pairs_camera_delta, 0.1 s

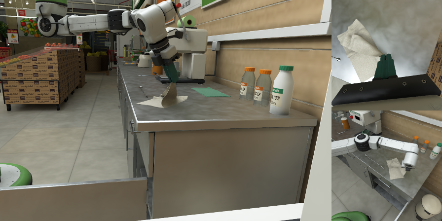R 30 -120 899, 37 79 50, 67 15 -73, 3. Camera 1075, 4 -97 -24

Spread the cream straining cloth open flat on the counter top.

position x=+15 y=+9 z=-8 rotation rx=+3.0 ry=+9.1 rz=+1.1 grip=+3
